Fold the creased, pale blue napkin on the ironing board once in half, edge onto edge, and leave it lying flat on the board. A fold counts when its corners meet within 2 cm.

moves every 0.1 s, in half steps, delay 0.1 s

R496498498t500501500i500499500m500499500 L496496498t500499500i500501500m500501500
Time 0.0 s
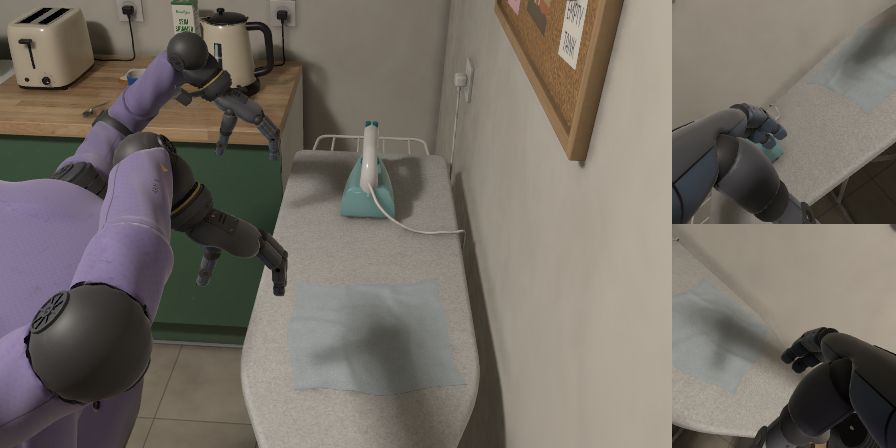C532 R467630424499600500600501493083t517489604i526592607m507592607e448588349 L458633528500600500400500508083t517511604i526408607m507408607e388639560

R507500499t500511501i500488500m500488500 L508498488t500489501i500512500m500512500
R524502501500498500500 L527500473
R543506504500496500500t500513501i500489500m500489500 L550506456t500487501i500511500m500511500
R555508506501494498500t500506500i500496500m500496500 L563508443t500494500i500504500m500504500
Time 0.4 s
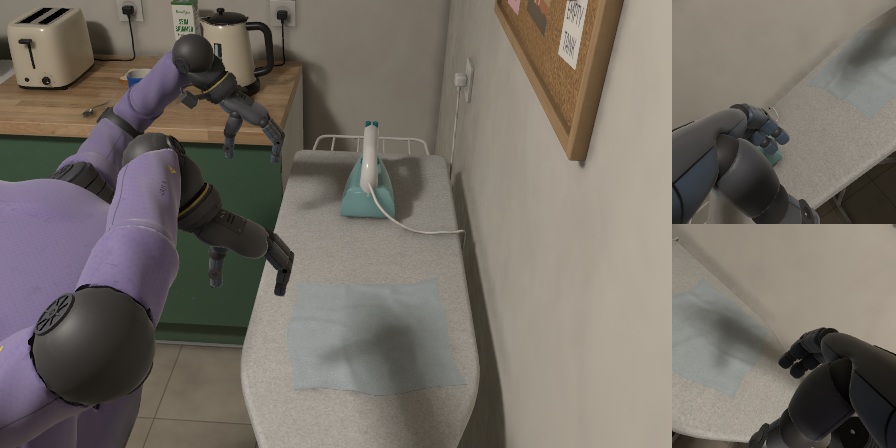C532 R472631425499600500600501494064t517500605i526580607m507580607e449590349 L464634524500600500400500508064t517500606i526420607m507420607e393636561

R562512507501492498500t500506500i500495500m500495500 L571512436t500494500i500505500m500505500
R563516508500492500500t500502500i500499500m500499500 L574514435t500498500i500501500m500501500
R563520508500492500500t500510500i500494500m500497500 L574518435501502498500t500490500i500506500m500503500
R563522510501492498500t500501500i500499500m500500499e514524512 L573520436t500499500i500501500m500500499
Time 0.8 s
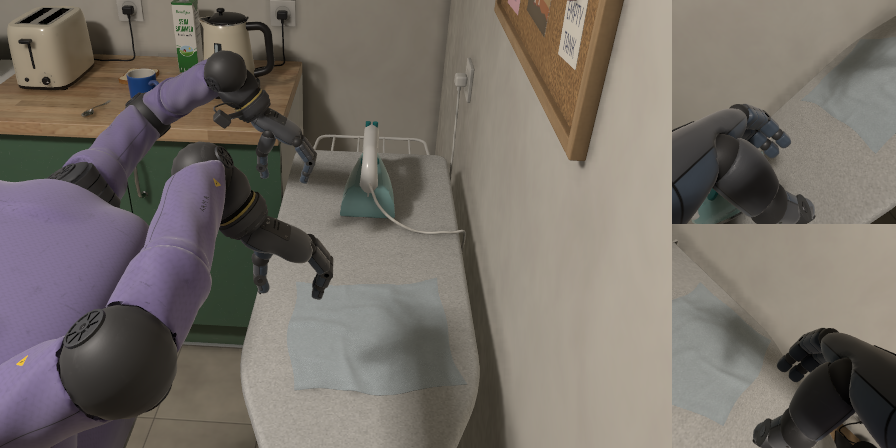C532 R486635427499600500600501500054t517507606i526576607m507576607e453596351 L480638510500600500400500509054t517493606i526423607m507423607e409628559

R561528509501492498500t500510500i500493500m500496500e505512507 L571524436t500490500i500507500m500504500e570460478
R562532507501492498500t500497500i500499500m500499500e518534514 L570530437t500503500i500501500m500501500
R560538506499492497500e523546516 L568532438
R559548508501490498500e521546515 L567542440500502500500e567470465
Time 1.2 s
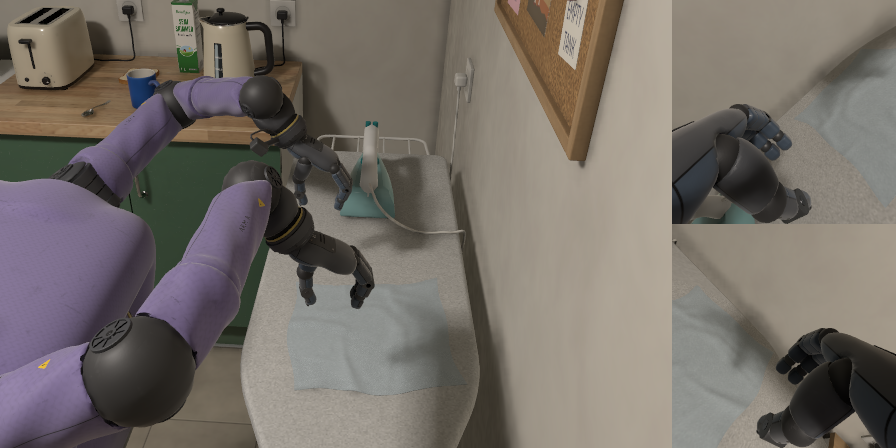C532 R502644430500600500600500507050t517508606i526574607m507574607e456602353 L498646495500600500400500509051t517492606i526426607m507426607e424621553

R554554508501490498500e518542514 L565548443e561468464
R551562506501488498500e518548514 L559554447e561476460
R546570506501488498500e516550513 L552562452e554480460
R540576505500490500500 L544568458498502499500e549484462
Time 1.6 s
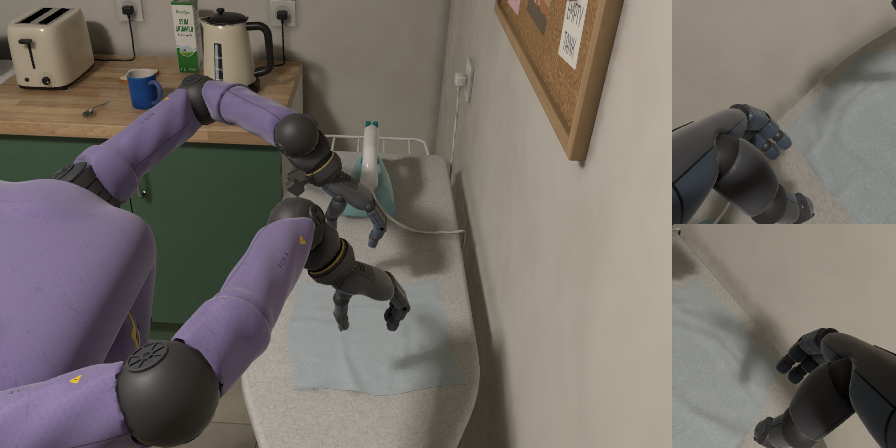C532 R513659432500600500599500516052t517507606i526574607m507574607e459612356 L511659484500600500401500510052t517493606i526426607m507426607e437615545

R528570503498494499500 L533560470e539488468
R515554501 L519546481e528494476
R507528499 L507526490e519502485
R502512496 L500510496
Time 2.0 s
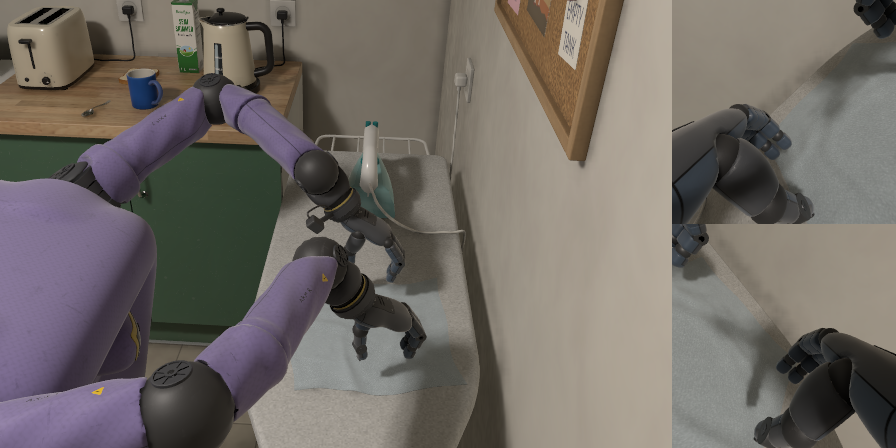C532 R516669432500600499599500517052t517507606i526574607m507574607e461619358 L515668481500600500401500511052t517493606i526426607m507426607e442614541

hold
hold
R496496498
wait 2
R495494497 L496494498
hold
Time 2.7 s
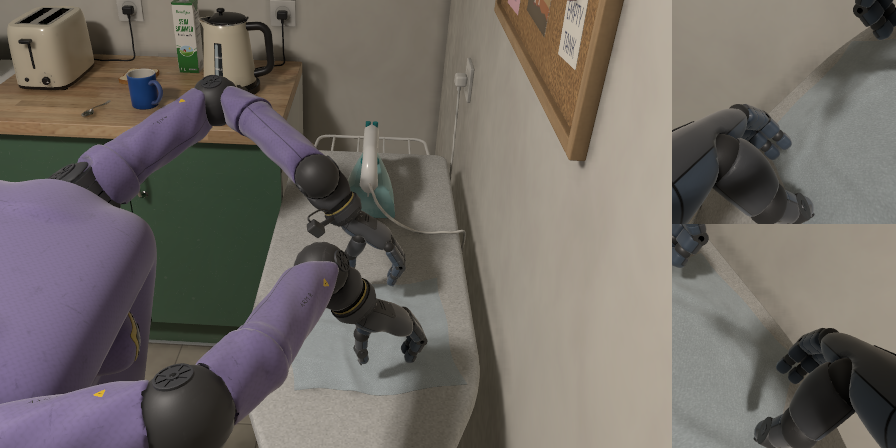C532 R516669432500600499599500517052t517507606i526574607m507574607e461619358 L515668480500600500401500511052t517493606i526426607m507426607e442614541

hold
hold
hold
R497506501503498499500 L499506497
R497518501 L500518496503498499500
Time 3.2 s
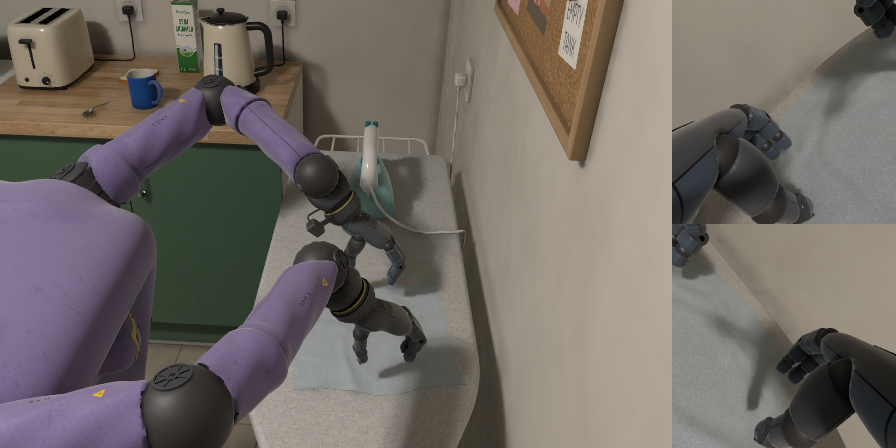C532 R516669432500600500598500518052t517507606i526574607m507574607e461619357 L515668480500600500401500511052t517493606i526426607m507426607e443614541

R497528501 L501526494
R497532501 L500528496
R497530501 L499528497
R498526499 L496524498
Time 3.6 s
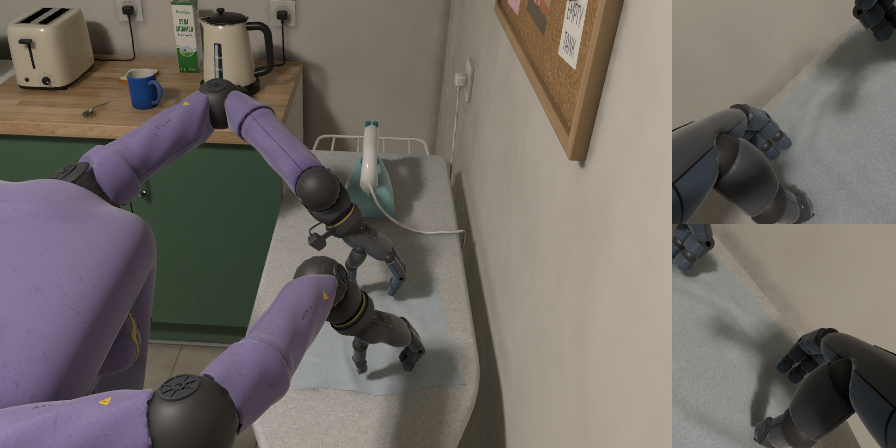C532 R516677433500600501598500518052t517507606i526574607m507574607e462623358 L516676480500600501400500510052t517493606i526426607m507426607e445616540

R497516496 L496516498
R496508498 L496508498
R496508498
Rt500499500 Lt500501500
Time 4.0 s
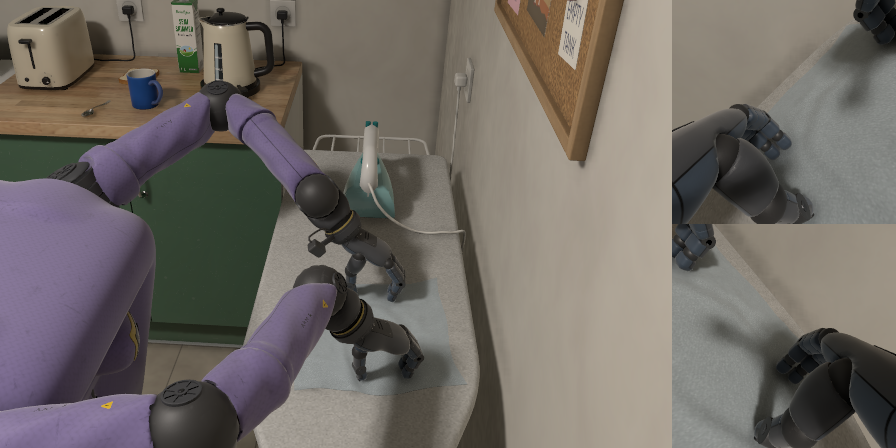C532 R516678433500600501598499518052t516507606i526574607m507574607e462624358 L516676480501600501400501510052t516494606i526426607m507426607e445616539

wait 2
Rt500498500
hold
Lt501501500i500499500
Rt501498500
Lm500499500
R497506496
R497506496499500502500 L496506500
L496504500
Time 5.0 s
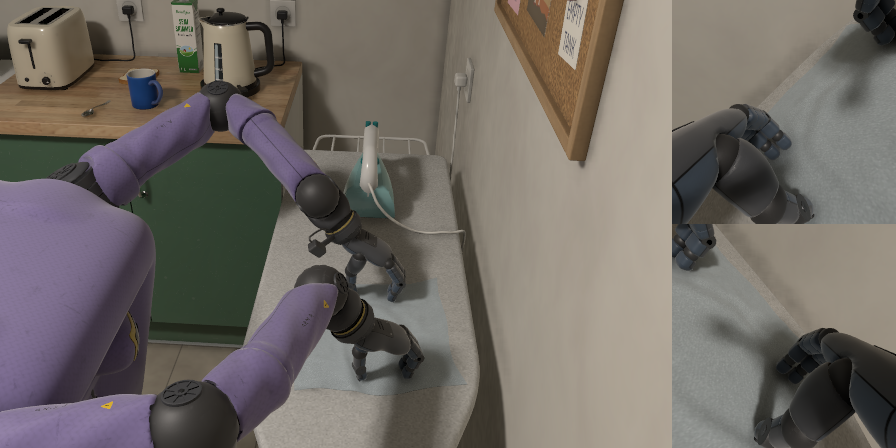C532 R516678433499600501598501518052t517506605i526574607m507574607e462625358 L516676480501600501400501510053t517494605i526426606m507426606e445616539

R496504498
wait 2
Rt500505500i500495500m500495500 Lt500495500i500505500m500505500
R496506498
Rt500505500i500495500m500495500 Lt500495500
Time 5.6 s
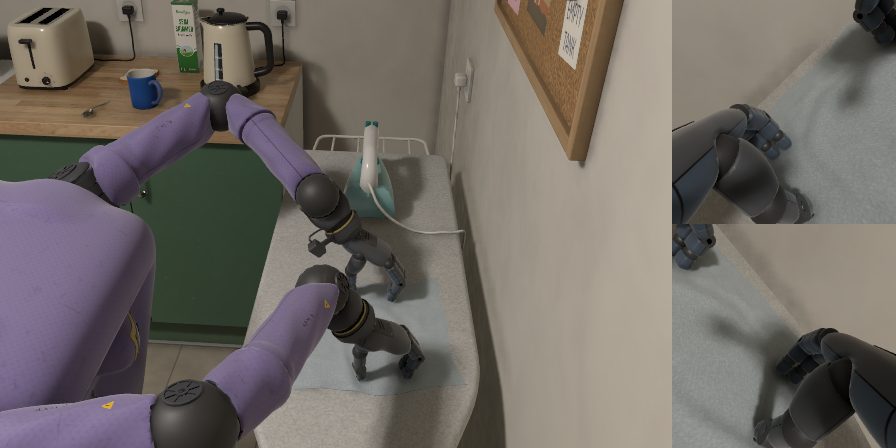C532 R516678433500600501598500518050t517507605i526572607m507572607e462625358 L516676480501600501400501510049t517492605i526428606m507428606e445616539

Rt500506500i500495500m500495500 Lt500495500i500505500m500505500
Ri500495500m500495500 L498506499t500495500i500505500m500505500
Rt500501500i500495500m500495500 Li500505500m500505500
Ri500495500m500495500 L496506500t500495500i500505500m500505500
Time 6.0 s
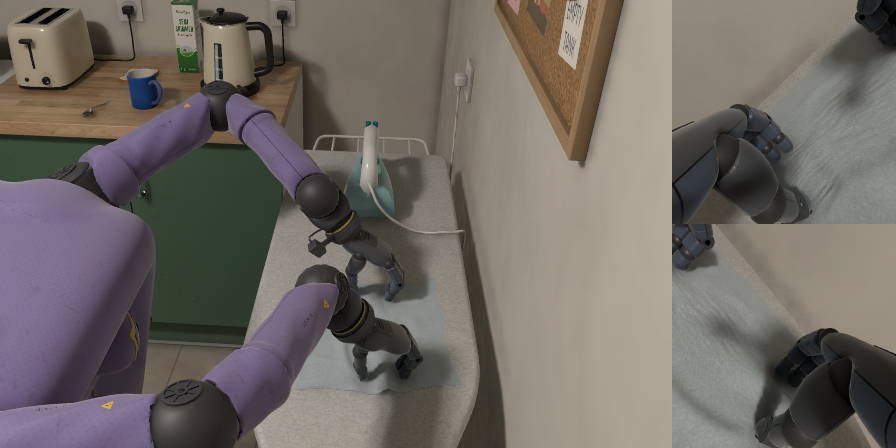C532 R516678433500600501598500518044t517509605i526568607m507568607e462625358 L516676480501600500400501510043t516491606i526432606m507432606e445616539

Ri500495500m500495500 Li500505500m500505500
Ri500495500m500495500 Lt501495500i500505500m500505500
Ri500495500m500495500 Lt501500500i500505500m500505500
Ri500495500m500495500 Li500505500m500505500
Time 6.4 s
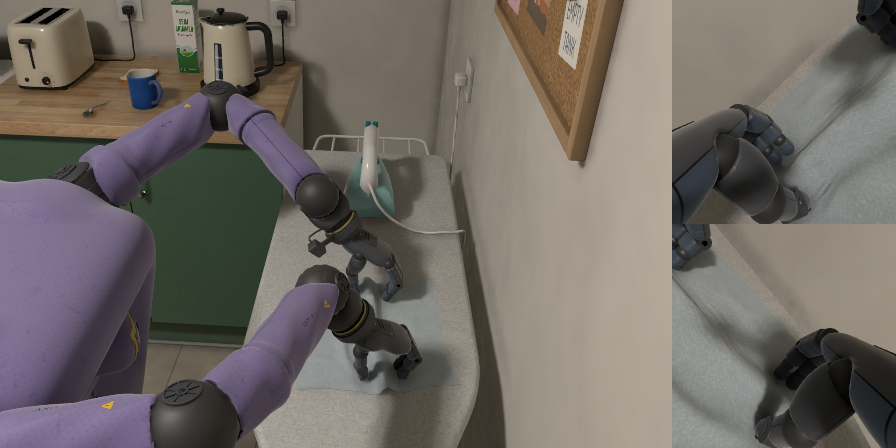C532 R517678433500600501598500518039t516508605i526563607m507563607e462625358 L516676480501600500401501510037t516489606i526437607m507437607e445616539

Ri500495500m500495500 Li500505500m500505500
Ri500495500m500495500 Li500505500m500505500
Ri500494500m500494500 Li500505500m500505500
Ri500494500m500494500 Li500505500m500505500
Ri500494499m500500499 Li500505500m500505500
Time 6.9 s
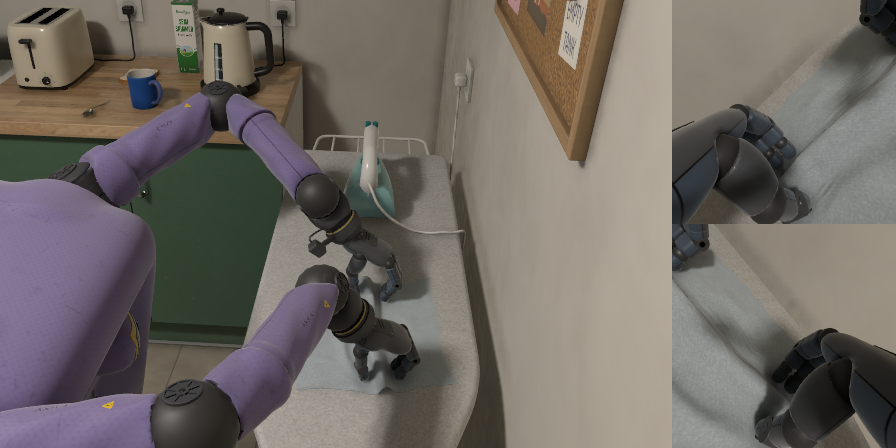C532 R517678433500600501598500518035t516508605i526559607m507559607e462625358 L516676479502600500401502510033t517490606i526441607m507441607e445616539

Ri500494499 Li500501500m500506500
Ri500494500m500502500 Li500499500m500506500
Ri500495500
Lm500506500
Ri500495500
hold
Rt500504500i500499500m500499500
Rt501514499i500493498m500496499 Lt500488499i500508497m500505498
Rt502524496i500486494m500492497 Lt501477496i500514494m500509497
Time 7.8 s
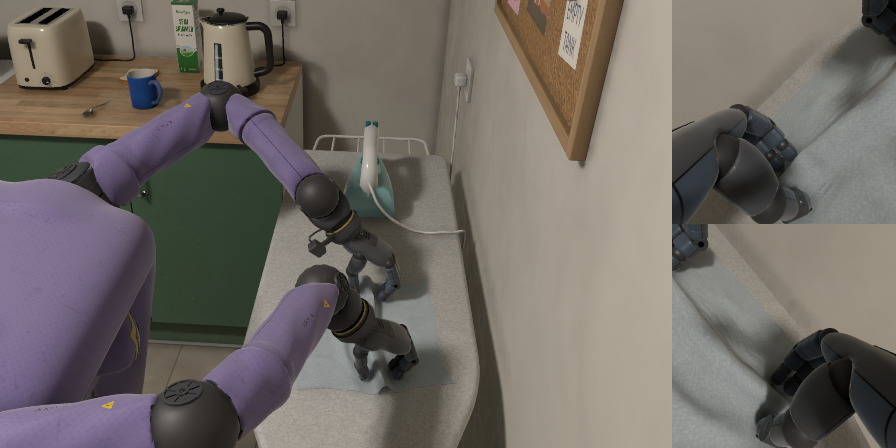C532 R516678433500600501598500518029t516511605i526556606m507556606e462625358 L516676479502600500401502510028t517487605i526444607m507444607e445616539

Rt503531492i500480491m500489496 Lt502469492i500520491m500512496
Rt503527492i500483492m500491497 Lt503473491i500516492m500508497
Ri500487495m500495500 Lt502483494i500513494m500505499
Rt501513495i500488495m500496500 L498500499500500500500i500512495m500505500
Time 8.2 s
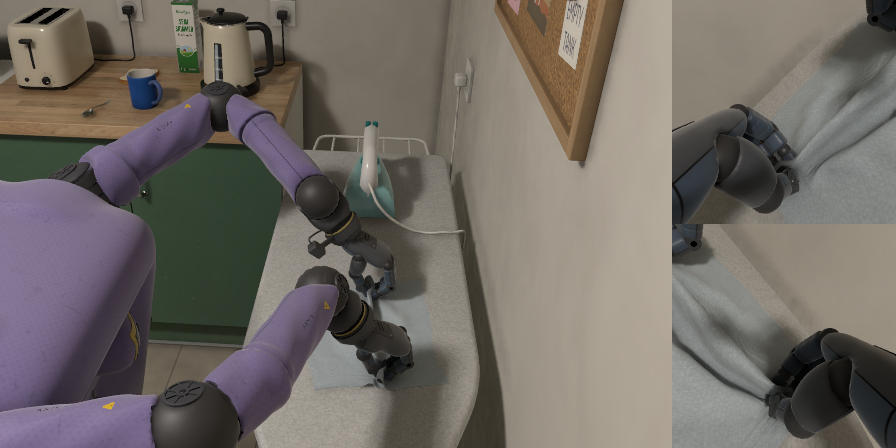C532 R516679433499600501598501518000t518532602i526544603m507544603e462625358 L516677480501600501400500510000t518467602i526455603m507455603e445616539

Rt502515494i500487494m500495499 Lt502486495i500513495
R497502496t502516494i500486494m500494499 Lt502484494i500514494m500506499
Rt503517493i500486493m500493498 Lt502482493i500515493m500507498
Rt503518493i500485492m500492498 Lt502481492i500515492m500508497
Rt503519492i500484491 Lt502480491i500516491m500509497
R497498496500500500500t503520492m500492497 L496498500i500516491
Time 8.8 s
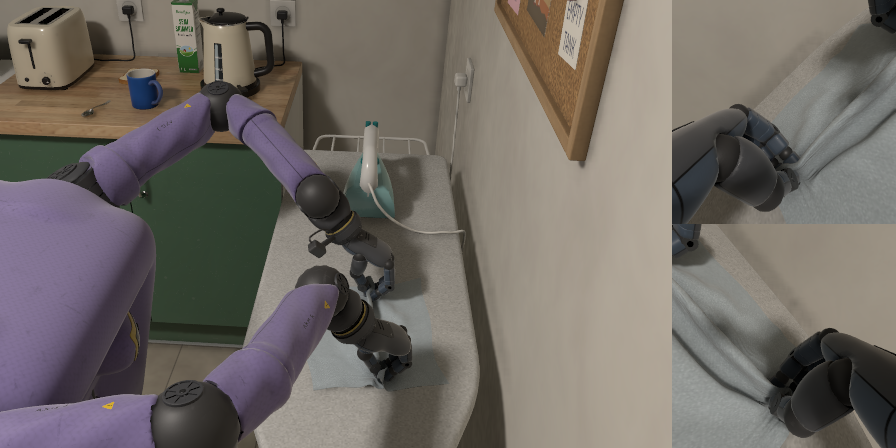C532 R516679433500600501598500518000t517532603i526542605m507542605e462625358 L516677480501600500401501510000t517468603i526458605m507458605e445616539

R499486497i500484491m500491497 L498486499500500500500t502479491i500516491e499484493
R499474497501496494500t503521491i500483490m500491496 L500474500500504496500i500517490m500509496e496478495
R501464498502492487500t503522491m500490496 L503464499497508487500t503477490m500509496e489484503
R506464496503488481500t503523490i500483489 L505462498498512483500i500517490e485498512
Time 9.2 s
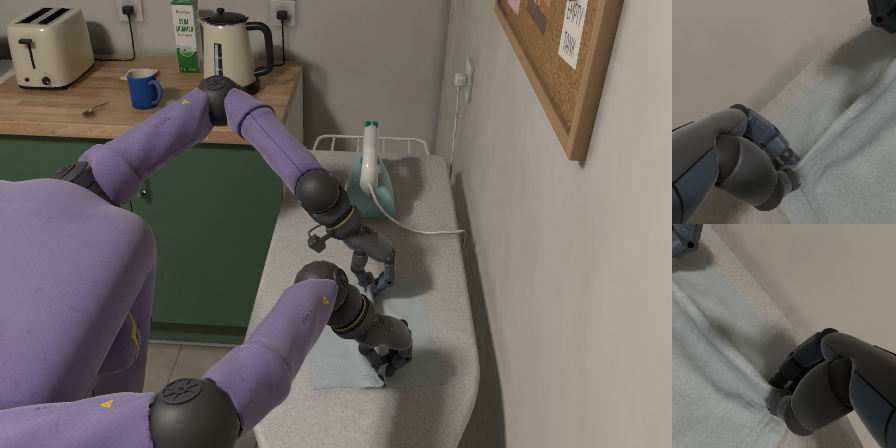C532 R517675433504600501598496521000t517531604i526541606m507541606e462623357 L517673480505600499401505513000t517469604i526459606m507459606e443613540

R513452497503486477500i500482489 L512454499498514479500m500510495
R515452497503486477500t503524490m500490495 L516452499497514476500t503476489i500518489
R521446498504486475500 L523446498497514476500
R526444498504484475500t503525489i500482489m500489495 L528444499497516476500m500510495
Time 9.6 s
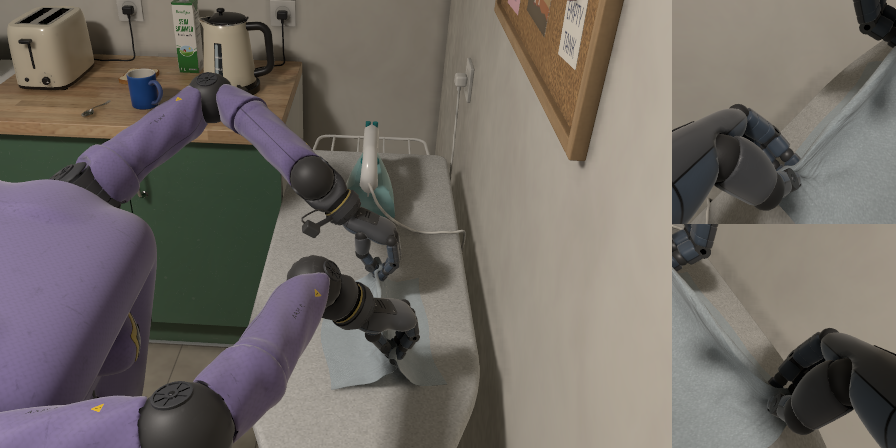C532 R521665433521598505593479530000t517531604i526541606m507541606e461619352 L521663480521598496405522523000t518469604i526459606m507459606e439613543

R530440498504484475500i500481488e497484489 L531440500497516476500t503475489
R535436498503486477500 L536438500497516476500
R539434498503486477500t503526488m500489494 L541434499497514476500m500510495
R539438498505486478500 L541438499498514479500t503474488i500518488
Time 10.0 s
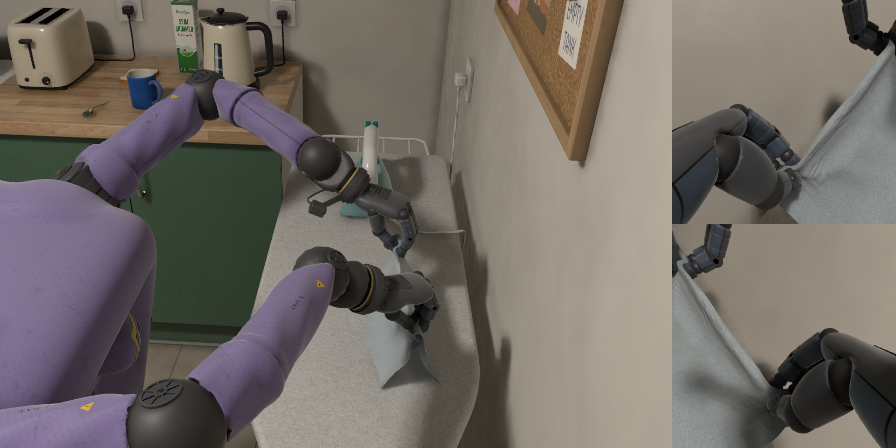C532 R530652433537592511584462540000t517531605i526541607m507541607e460616350 L530650480537592490414539532000t517469605i526459606m507459606e438612543

R535448498505488482500 L535448498498512483500m500511494
R523464498502492487500 L523464498497508487500i500519488
R510480498 L510480498
hold
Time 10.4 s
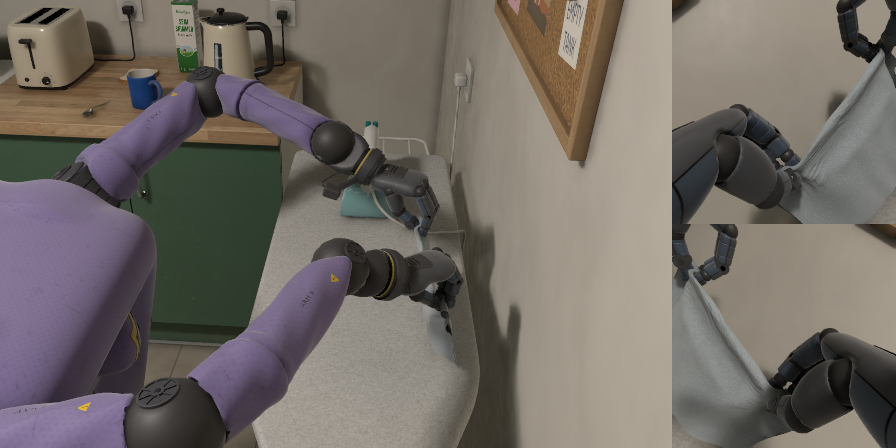C532 R536644434545588515577454544000t517531605i526541607m507541607e460615350 L536642479545588486420547537000t517469605i526460606m507460606e439610542

hold
hold
hold
hold
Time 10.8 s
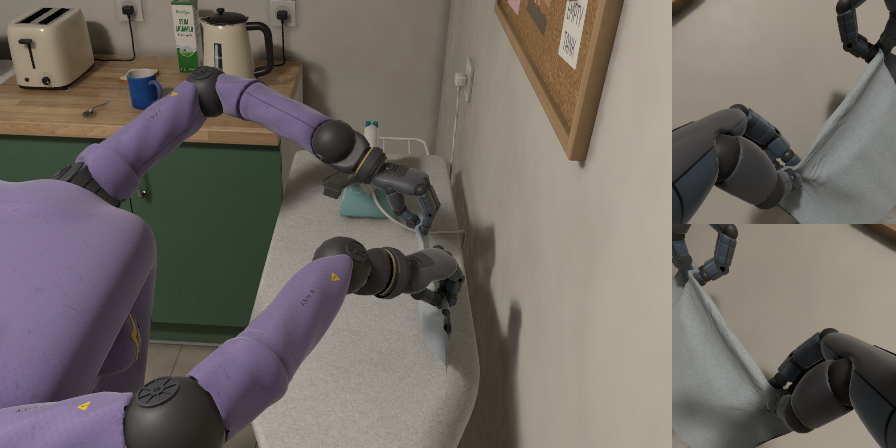C532 R536644434545588515577454544000t517531605i526541607m507541607e460615350 L536642479545588486420547537000t517470605i526460606m507460606e439610542

R497500496 L496500498
R497502496
hold
hold
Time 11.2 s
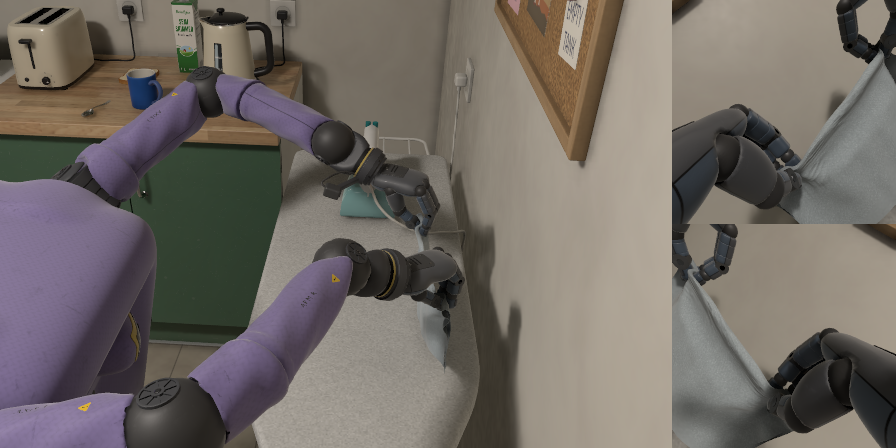C532 R536644433545588515577454544000t517531605i526541607m507541607e460616350 L535642479545588486420547537000t517470605i526460606m507460606e439610542

hold
hold
hold
hold
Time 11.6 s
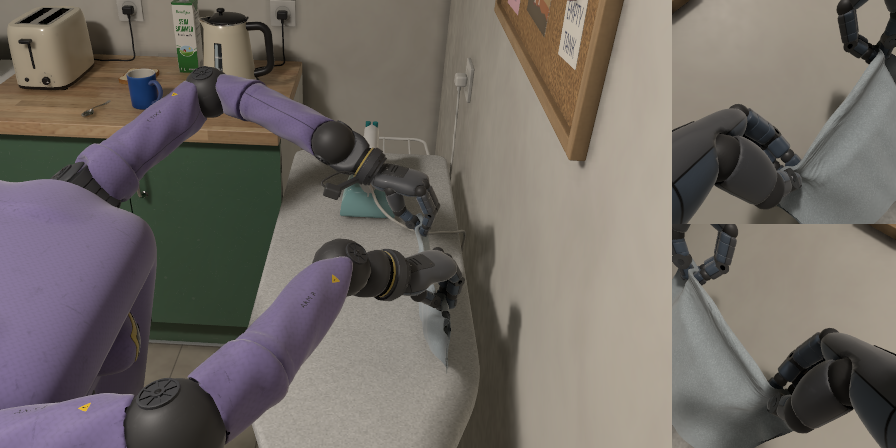C532 R536644433545588515577454544000t517531605i526541607m507541607e460616350 L535642479545588486420547537000t517470605i526460606m507460606e439610542

hold
hold
hold
hold
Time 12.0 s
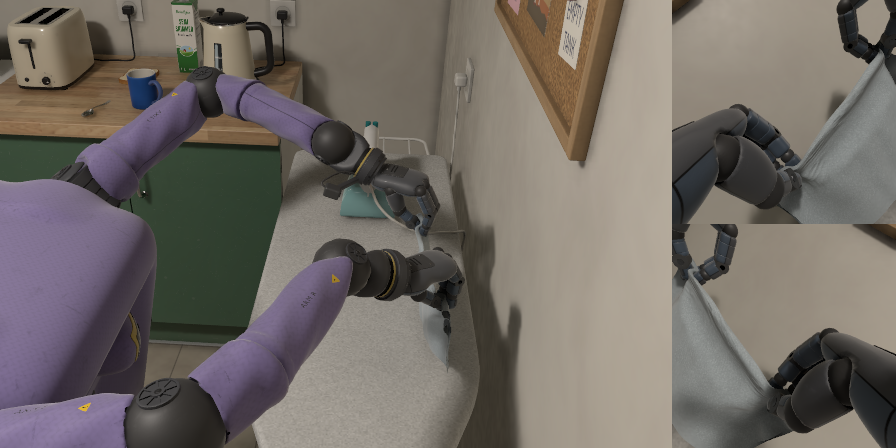C532 R536644433545588515577454544000t517531605i526541607m507541607e460616350 L535642479545588486420547537000t517470605i526460606m507460606e439610542

hold
hold
hold
hold
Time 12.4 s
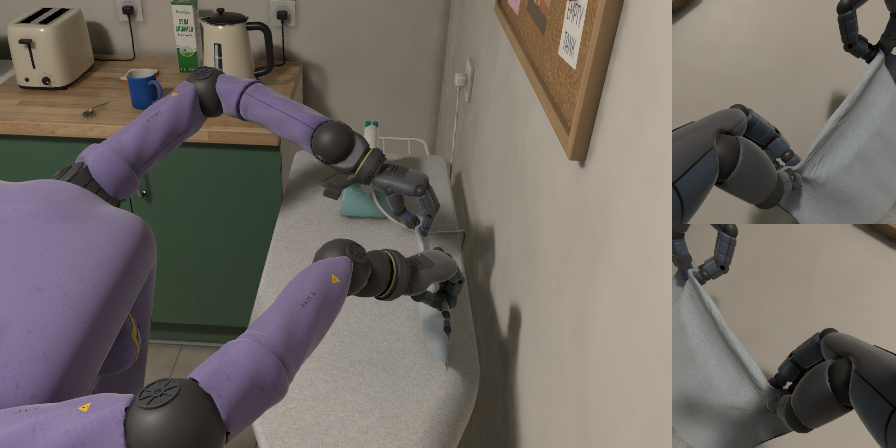C532 R536644433545588515577454544000t517531605i526541607m507541607e460616350 L535642479545588486420547537000t517470605i526460606m507460606e439610542

hold
R486512497 L487514500e502518505
R470530498e502512487 L471532499
R443542498e501514476 L443542498
R418544498e500516469 L416542497
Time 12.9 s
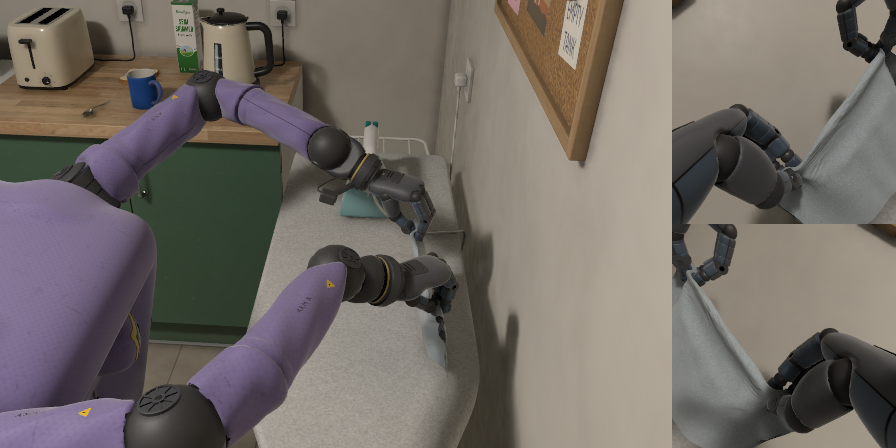C532 R530650434545588515577454544000t517531605i526541607m507541607e460617347 L530648479545588486420547537000t517470605i526460606m507460606e436615546

R403546497500502500500e500522469 L401542496500498500500
R400548498499506502500e501520480 L399544495501496503500
R404550498499512506500e503518499 L403548495502488505500e464522522
R412556500499520511500e506520519 L410554496502480510500
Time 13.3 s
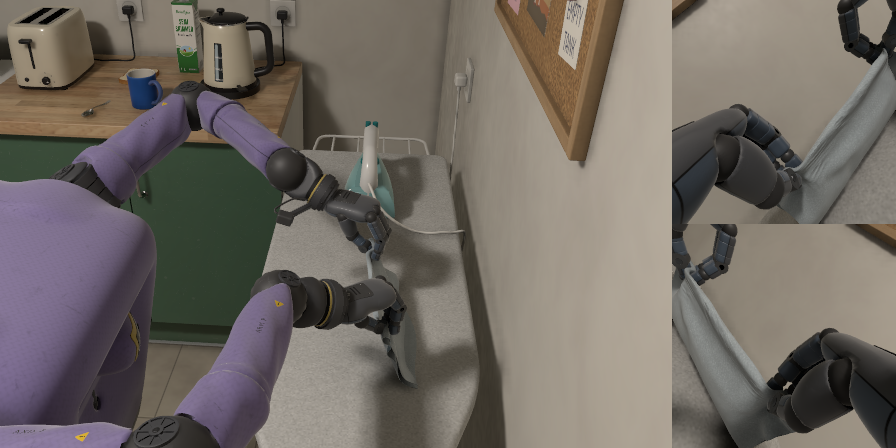C532 R511659433545589513579454541000t517531605i526541607m507541607e460621343 L511657479544589487418546535000t517470605i526460606m507460606e426623553

R428556499498526513500e508522533 L428552497503474513500
R445554498496528512500e508524540 L444552496503472513500e521492490
R464538500498528513500e506518541 L464538495503472513500
R478522500499524511500 L479522496501476512500
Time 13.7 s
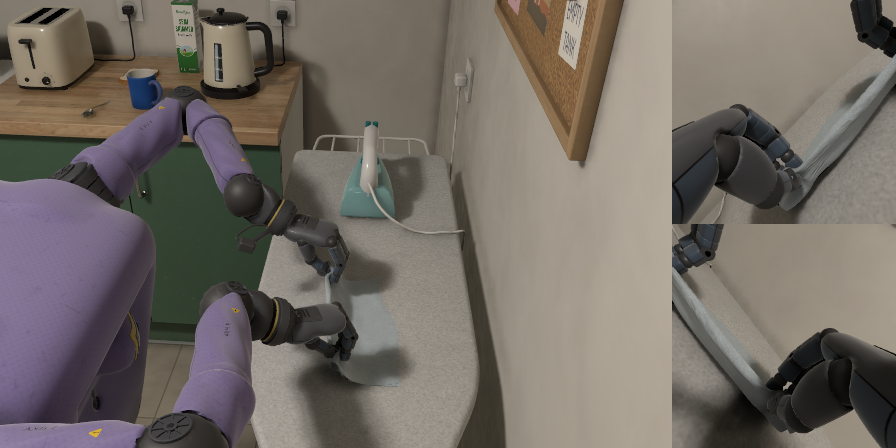C532 R497671433538592504589462526000t517531605i526541607m507541607e462625350 L497669479539592497410538518000t517470605i526460606m507460606e428623552

R489508499499514506500 L489510499501486507500
R495502497499506502500
hold
hold
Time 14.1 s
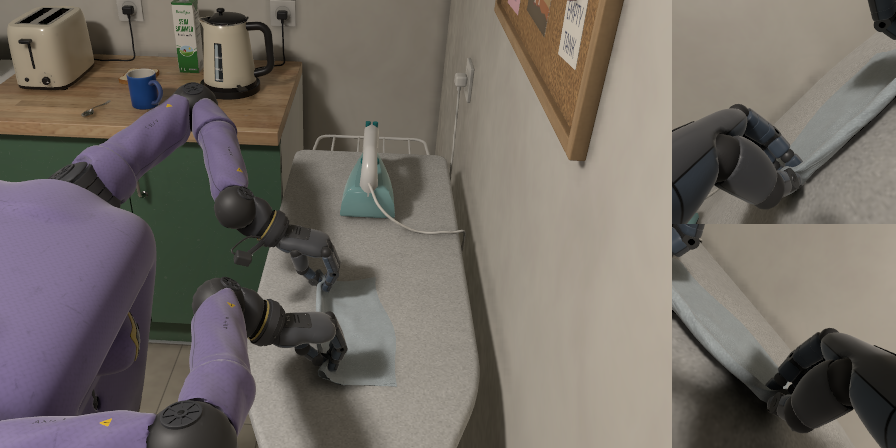C532 R496673433535594500592466517000t517531605i526541607m507541607e462626353 L495672479535594500407535510000t517470605i526460606m507460606e430622551

R498496499
hold
R500494500 L499496497
hold
R500496500 L499496497
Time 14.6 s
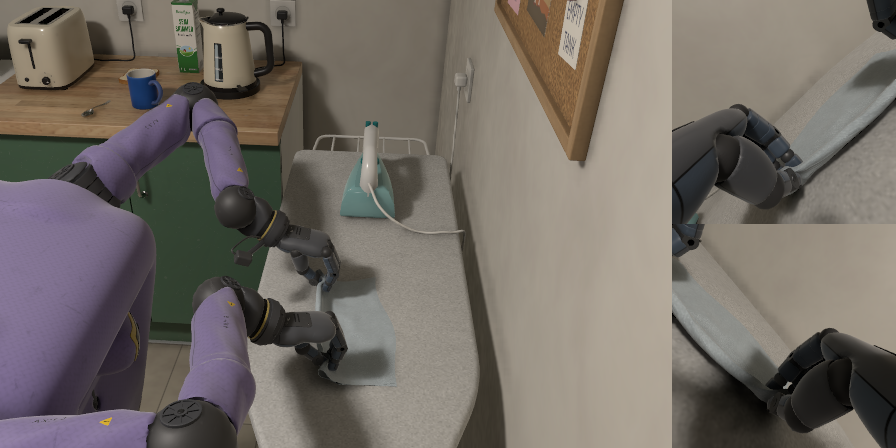C532 R496673433535594500592466518000t517531605i526541607m507541607e462626353 L496671479535594500407534510000t517470605i526460606m507460606e430622551

hold
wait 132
R495496497t503525489 L495496497t503474489i500518488
R490496497501500503500t503519493i500488492m500495497 L492496498499500502500t502480492i500511492m500504496
R486496497501500507500t501502499i500506498m500506499 L487496500500500509500t500497499i500493499m500494499
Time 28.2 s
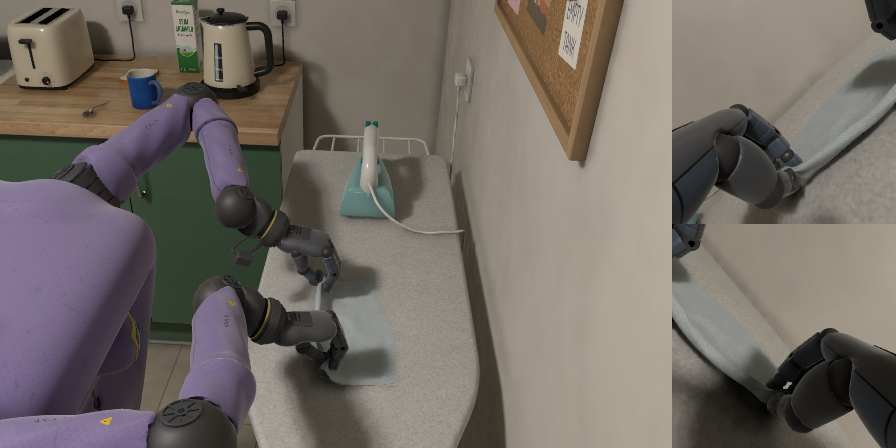C532 R496673433535594500592466518000t517531605i526541607m507541607e462626353 L495671479534594500407534510000t517469605i526460607m507460606e430621551

R483498498502500514500t500486501i500520500m500519501 L483496498501500516500t499514501i500480500m500481500
R480498499501500521500t500481501i500523500m500522500 L479494498500500518500t499519501i500477500m500479500
R479494498500500522500t500484501i500519500 L479494498501498521500i500481500m500485500
R483484498500500518500t500493500i500509500m500509500 L483484498500498518500t500507500i500491500m500491500
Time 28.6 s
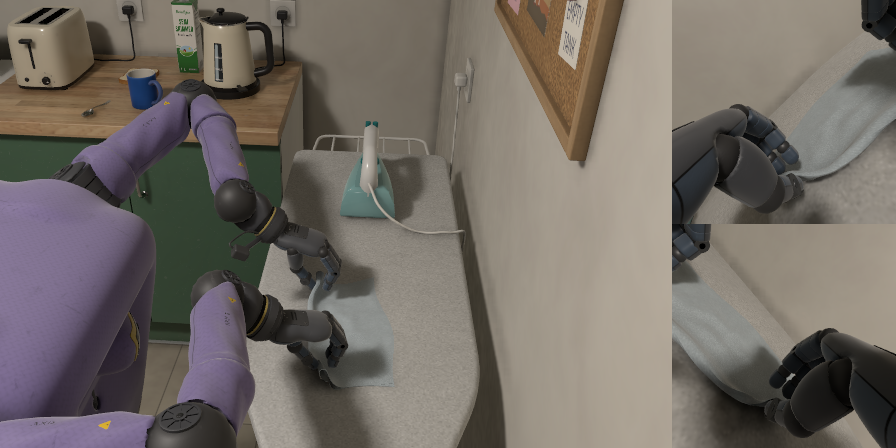C532 R492673433523597500596477518026t517519606i526560607m507560607e462626352 L491671479524597500403523510026t517481606i526440606m507440606e429619551

R490472497501500516500i500503500m500503500 L489470499501500516500m500497500
R493452496501500516500 L495452502500500518500i500499500
R494434495500500518500e495466493 L496434503500500518500
R496418491500500518500e492456494 L498418504500500518500
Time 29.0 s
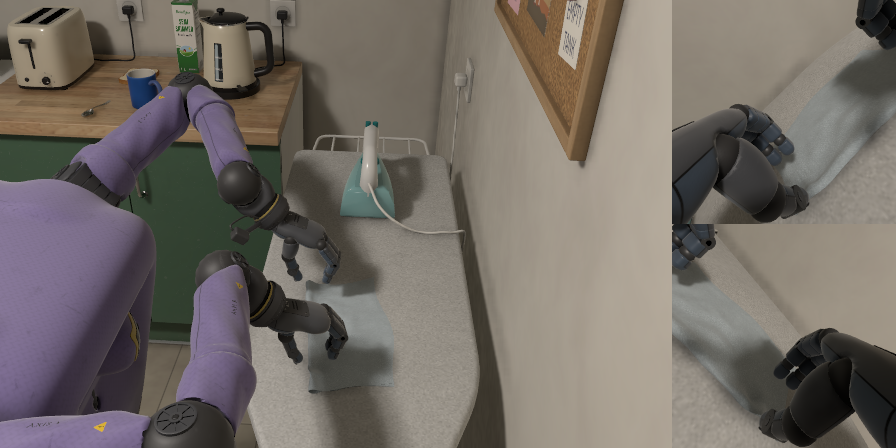C532 R490666433511599500598490518035t517515606i526566607m507566607e461621351 L489664480510599500401510510035t516485606i526435606m507435606e428614550

R498410490501500516500 L499410506500500518500
R500416491501500512500 L500416504
R499428493 L500428504500500504500e499480493
R498444495 L500446504
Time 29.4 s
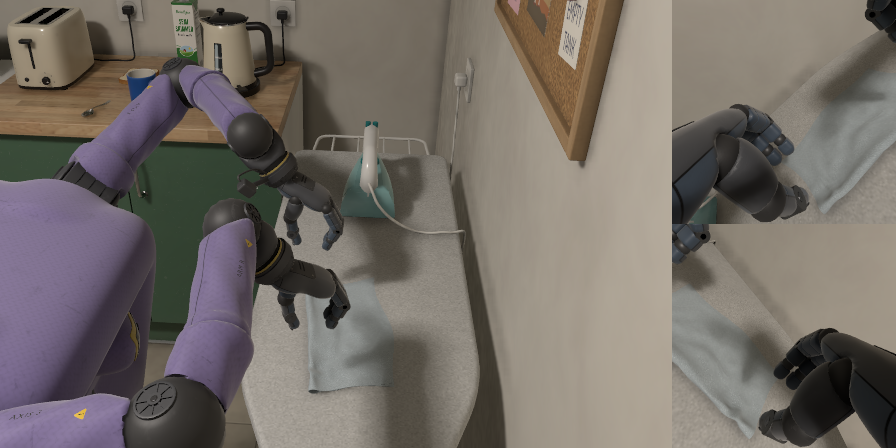C532 R490648431500600500598500518035t517515606i526566607m507566607e460613351 L489647481501600500401501510035t516485606i526435606m507435606e426607549

R498460495 L499460502
R498480495 L498478499
hold
R498496499
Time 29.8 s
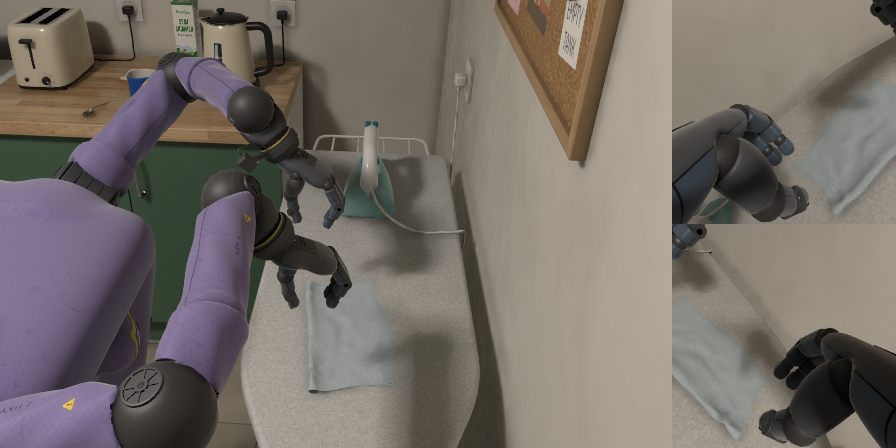C532 R490642431500600500598500518035t517515606i526566607m507566607e459611351 L489640482500600500400500510035t516485606i526435606m507435606e426606548

hold
hold
hold
R497500496
hold
